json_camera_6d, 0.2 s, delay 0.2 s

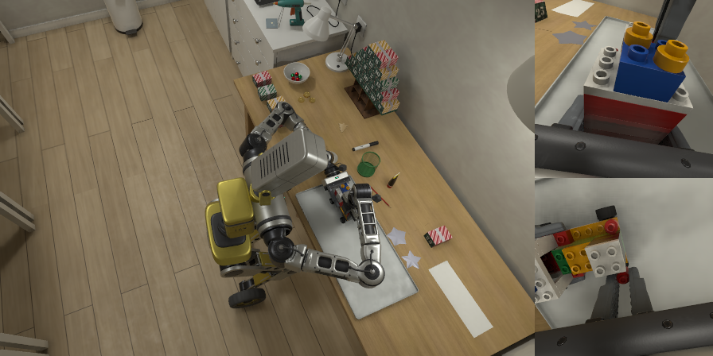R 334 152 1486, -3 49 87, 38 81 -44, 14. L 335 102 1567, 36 92 -15, -92 33 -20, 64. Base. Camera 1454, 2 -48 -88
{"right": {"position": [0.334, 0.152, 1.486], "rotation": [0.924, -0.322, 0.207, 0.381, 0.813, -0.440], "gripper": 0.014}, "left": {"position": [0.335, 0.102, 1.567], "rotation": [0.137, -0.207, -0.969, -0.923, 0.328, -0.201], "gripper": 0.064}, "base": [0.000, 0.000, 0.000]}

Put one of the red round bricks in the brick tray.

{"right": {"position": [0.349, 0.113, 1.428], "rotation": [0.924, -0.322, 0.205, 0.381, 0.813, -0.439], "gripper": 0.000}, "left": {"position": [0.336, 0.102, 1.567], "rotation": [0.134, -0.208, -0.969, -0.923, 0.329, -0.198], "gripper": 0.053}, "base": [0.000, 0.000, 0.000]}
